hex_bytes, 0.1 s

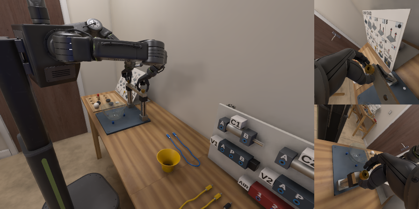R -85 360 954, 0 100 0, -98 0 22, 35, tips 13 16 104, 20 62 105, 6 63 105, -8 34 55, -18 33 50. L -210 360 1149, 0 100 0, 54 0 -84, 34, tips 13 -16 104, 20 -63 105, 5 -63 105, -9 -34 56, -18 -33 50. Base. Camera 590, 1 44 90, 100 -2 0

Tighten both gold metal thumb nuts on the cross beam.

80080080080080080090A8008008008008008008008008008008008008008008007FF7FF80C800800800914800800800800800800800800800800800800800800800800800800
